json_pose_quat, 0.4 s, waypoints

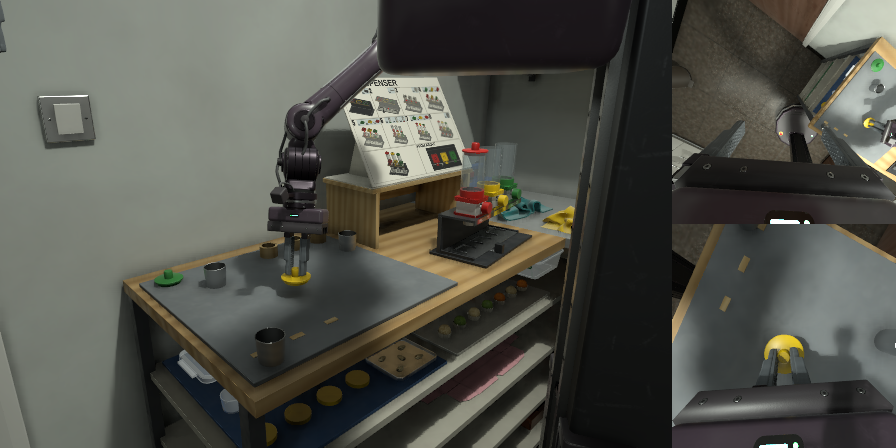R 390 -266 62, -2 25 -97, 100 8 0, 17. L 520 203 457, 0 0 -100, 0 -100 0, 110. Base. Camera 27 487 411, 33 -90 -30, -94 -34 -1
{"right": {"position": [0.390, -0.266, 0.062], "rotation": [0.092, -0.672, -0.730, -0.084], "gripper": 0.017}, "left": {"position": [0.520, 0.203, 0.457], "rotation": [0.000, -1.000, 0.000, 0.001], "gripper": 0.110}, "base": [0.000, 0.000, 0.000]}

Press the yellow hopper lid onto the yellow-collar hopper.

{"right": {"position": [0.314, -0.362, 0.139], "rotation": [0.102, -0.579, -0.805, -0.076], "gripper": 0.009}, "left": {"position": [0.519, 0.201, 0.458]}}
